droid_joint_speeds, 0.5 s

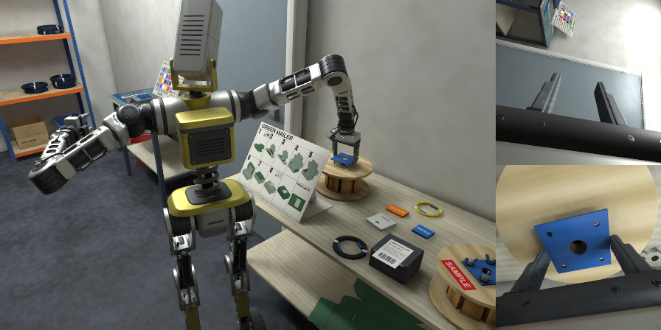R joints 50 139 -105 107 111 -36 21, 21 -621 957, 6 -13 -99, 91 42 0, 88. L joints -52 57 47 120 -26 20 4, 419 394 1129, 91 -41 0, 0 0 100, 50. Torso joints 479. Base. Camera -1119 223 1620, 84 -29 -46, -34 -94 -2

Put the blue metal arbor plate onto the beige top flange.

[0.03, 0.00, -0.02, -0.02, 0.01, 0.00, -0.02, 0.29, 0.00, 0.00, 0.00, 0.00, 0.00, 0.00, 0.00, 0.55, 0.000, 0.000, 0.000, 0.000]
